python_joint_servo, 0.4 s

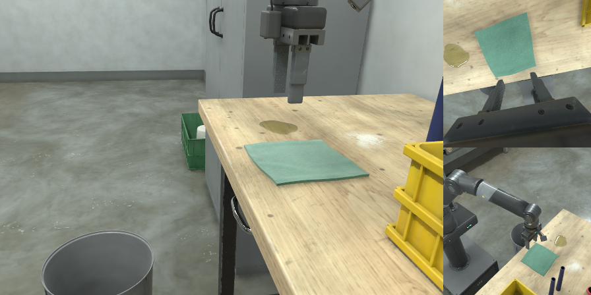R joints -9 37 7 67 -4 77 13, 713 152 1032, -1 0 -100, 4 -100 0, 56. Camera 508 -379 1164, 18 91 -38, 98 -19 2
arm.servo_j([-0.161, 0.648, 0.115, 1.166, -0.073, 1.339, 0.230])
arm.gripper.move(0.056)

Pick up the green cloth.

arm.servo_j([-0.181, 0.782, 0.109, 1.068, -0.082, 1.299, 0.238])
